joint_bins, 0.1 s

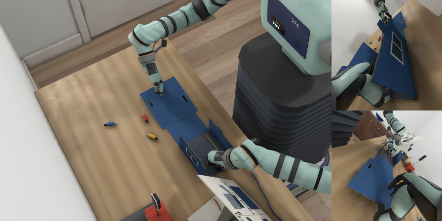R joints 21 30 -5 96 102 -101 -29, 445 -211 786, 2 12 -99, 20 97 12, 25, tips 14 13 90, 13 65 92, 5 36 62. L joints 29 49 -45 111 64 -59 18, 420 140 759, 0 -1 -100, -62 79 0, 0, tips 13 -35 89, 16 -41 91, 5 -38 52. Torso joints 236. Base. Camera 789 635 2042, -22 -50 -84, -88 48 -6

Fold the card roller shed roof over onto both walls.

130 131 127 132 131 127 134 70 129 128 127 128 128 128 128 128 128 128 128 128 128 128 128 128 0 128 128 128 128 128 128 128 128 128 128 128 128 128
